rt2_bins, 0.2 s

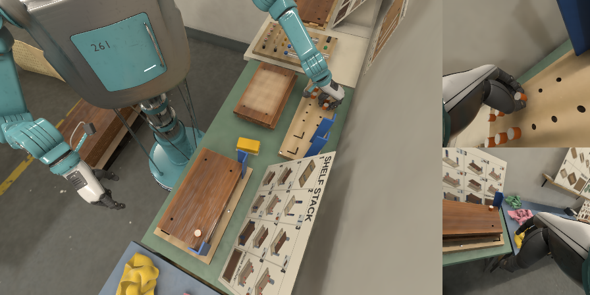R 433 -163 221, -1 25 -97, 100 -1 -1, 47, tips 16 4 125, 16 89 125, 6 44 74. L 363 631 51, -8 6 -99, -63 -77 1, 12, tips 14 -32 125, 25 -59 126, 7 -59 125. Base. Camera 719 62 808, -43 13 -89, 41 91 -6

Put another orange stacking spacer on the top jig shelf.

0 128 128 128 128 128 128 131 128 128 128 128 128 128 128 128 128 129 127 137 128 128 128 255 128 128 128 128 128 128 128 128 128 128 128 128
